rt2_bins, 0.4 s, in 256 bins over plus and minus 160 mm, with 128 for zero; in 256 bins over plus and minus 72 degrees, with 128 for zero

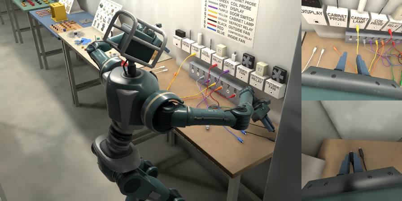R 602 -338 46, 22 -67 -71, -95 -32 1, 12. L 473 391 250, 70 -14 -70, -20 -98 0, 29. Base. Camera -543 -1132 1021, 43 73 -53, 85 -52 -4

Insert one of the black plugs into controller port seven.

0 106 149 151 126 127 148 254 128 128 128 128 128 128 188 128 128 128
